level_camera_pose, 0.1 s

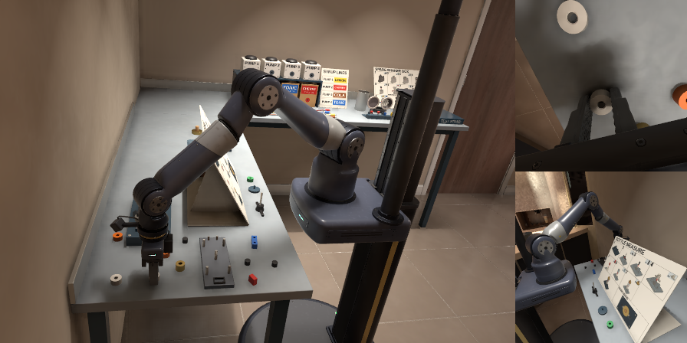R -186 660 739, 1 100 0, -20 0 98, 25. Base. Camera 676, 5 43 90, 99 -11 0
R453665435501600500480500598025 B500500500

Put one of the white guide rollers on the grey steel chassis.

R453661435501600500480500598015
